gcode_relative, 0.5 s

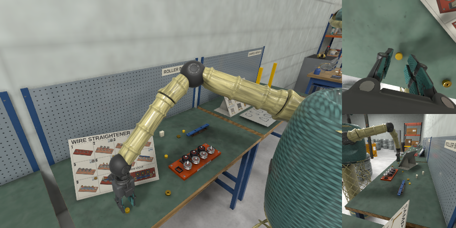R 717 203 58, 0 -1 -100, -35 -94 0, 40. Base. Camera 290 603 808, 41 -79 -46, -88 -47 2

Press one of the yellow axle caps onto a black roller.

G91 G1 X0.1 Y-0.2 Z-30.3
